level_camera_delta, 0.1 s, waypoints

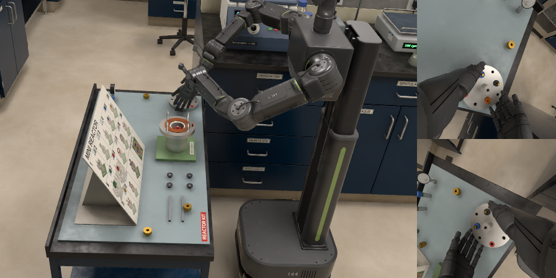R -1 1050 1881, -38 35 -86, -27 84 46, 29, tips 46 87 62, 23 120 82, 3 138 72, -16 130 69, -33 103 72. L -7 1052 1868, 11 35 93, 46 -85 26, 28, tips 46 -87 62, 23 -120 81, 3 -136 76, -16 -128 72, -34 -104 71. Base. Camera 1146, 5 57 82, 100 -8 0

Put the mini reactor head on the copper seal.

R498490490492497503485t500500500i500500500m501476527r501481521l500499500 L506490512508502498486t499500500i499500501m500523524r503522522l500499499 B500500500
